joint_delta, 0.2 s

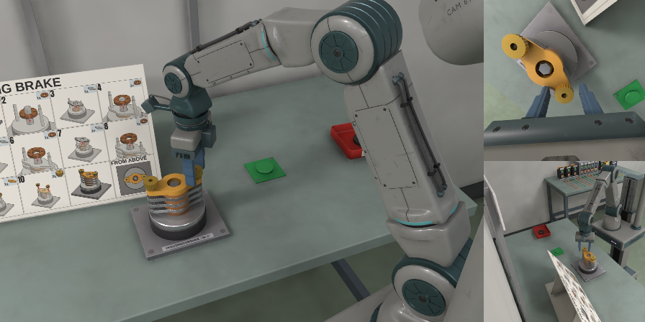R joints -20 24 2 98 -1 58 158, 534 182 984, 0 0 -100, 70 -72 0, 48. Torso joints 480. Camera -237 526 1657, 68 -40 -61, -52 -86 -1

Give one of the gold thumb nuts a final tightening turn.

R500488499489501523499500
